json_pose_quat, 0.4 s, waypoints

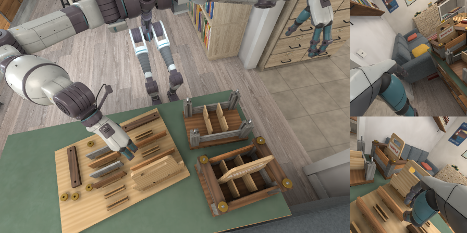R 805 -294 921, 1 1 -100, 92 39 1, 18, tips 22 39 153, 33 77 155, 9 78 155. L 679 498 1046, 0 0 -100, -100 -1 0, 119, tips 21 14 152, 30 -130 154, 6 -130 154. Camera 1088 -155 1523, -49 11 -86, 34 94 -7
{"right": {"position": [0.805, -0.294, 0.921], "rotation": [0.000, 0.550, 0.835, 0.007], "gripper": 0.018, "thumb": [0.022, 0.039, 0.153], "index": [0.033, 0.077, 0.155], "middle": [0.009, 0.078, 0.155]}, "left": {"position": [0.679, 0.498, 1.046], "rotation": [0.003, -0.709, 0.705, 0.000], "gripper": 0.119, "thumb": [0.021, 0.014, 0.152], "index": [0.030, -0.130, 0.154], "middle": [0.006, -0.130, 0.154]}}

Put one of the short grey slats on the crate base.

{"right": {"position": [0.805, -0.419, 0.856], "rotation": [-0.004, 0.667, 0.745, 0.003], "gripper": 0.019, "thumb": [0.022, 0.038, 0.153]}, "left": {"rotation": [0.003, -0.709, 0.705, 0.001]}}
